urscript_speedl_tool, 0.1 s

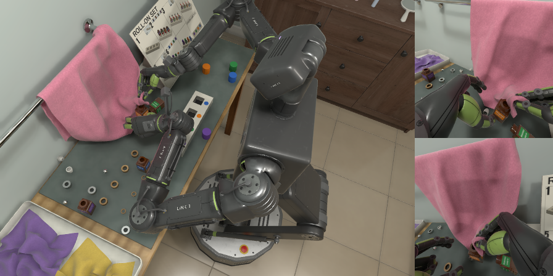R -186 875 670, -40 71 -59, -83 0 56, 0, tips 17 36 126, 25 50 126, 6 48 125, -10 43 56, -22 42 51. L -187 899 583, -26 72 64, 93 2 36, 62, tips 15 -8 124, 24 -86 126, 7 -85 125, -10 -41 66, -21 -39 59. Base. Camera 1836, 5 87 49, 100 -6 0

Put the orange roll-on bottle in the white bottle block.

speedl(in_tool([0.000, 0.000, 0.000, 0.00, 0.00, 0.00]), a=5) # right
rq_move(255) # right
set_thumb([0.000, 0.000, 0.000]) # right
set_index([0.000, 0.000, 0.000]) # right
set_middle([0.000, 0.000, 0.000]) # right
set_ring([0.000, 0.000, 0.000]) # right
set_little([0.000, 0.000, 0.000]) # right
speedl(in_tool([0.005, 0.038, 0.024, 0.26, 0.27, -0.22]), a=5) # left
rq_move(88) # left
set_thumb([0.000, 0.000, 0.000]) # left
set_index([0.000, 0.000, 0.000]) # left
set_middle([0.000, 0.000, 0.000]) # left
set_ring([0.000, 0.000, 0.000]) # left
set_little([0.000, 0.000, 0.000]) # left
set_base([0.000, 0.000, 0.00])
